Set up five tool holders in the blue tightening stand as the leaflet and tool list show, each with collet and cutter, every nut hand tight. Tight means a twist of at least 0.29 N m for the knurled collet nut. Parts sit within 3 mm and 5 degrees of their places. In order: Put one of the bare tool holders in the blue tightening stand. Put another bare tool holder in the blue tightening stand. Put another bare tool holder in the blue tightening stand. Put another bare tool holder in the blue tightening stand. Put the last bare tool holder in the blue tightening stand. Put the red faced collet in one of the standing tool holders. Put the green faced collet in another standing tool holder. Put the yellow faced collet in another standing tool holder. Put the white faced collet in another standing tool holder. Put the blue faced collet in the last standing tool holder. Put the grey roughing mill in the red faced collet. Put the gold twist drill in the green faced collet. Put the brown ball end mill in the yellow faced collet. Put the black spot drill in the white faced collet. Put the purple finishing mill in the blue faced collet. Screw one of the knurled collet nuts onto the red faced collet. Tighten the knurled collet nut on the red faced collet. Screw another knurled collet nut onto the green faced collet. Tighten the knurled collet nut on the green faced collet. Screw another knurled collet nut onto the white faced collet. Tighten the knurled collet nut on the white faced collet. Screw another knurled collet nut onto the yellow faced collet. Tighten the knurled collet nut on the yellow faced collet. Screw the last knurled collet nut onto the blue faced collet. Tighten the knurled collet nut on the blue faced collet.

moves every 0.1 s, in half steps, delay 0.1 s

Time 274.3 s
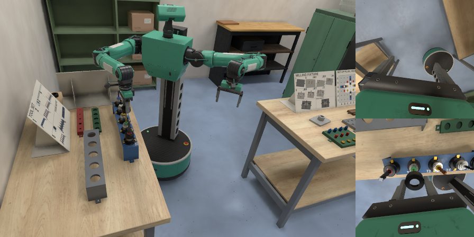C534 R442680534500600499459501591049e394638614 L586666546501600500407501537110e641626620

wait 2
R498506498500496500500
R498518494502492500500
R498534496
R500546502
R498554504
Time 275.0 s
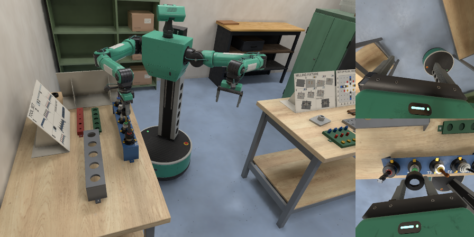C534 R442685533500600501456499590049e396640613 L586666546501600500407501537110e641626620

R498556504
R500550504
R500542504
R500530504
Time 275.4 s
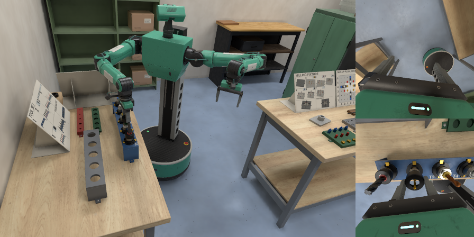C534 R442697533500600500456499590049e395646614 L586666546501600500407501537110e641626620

R500520504
R500514504
R498512502
R498506502
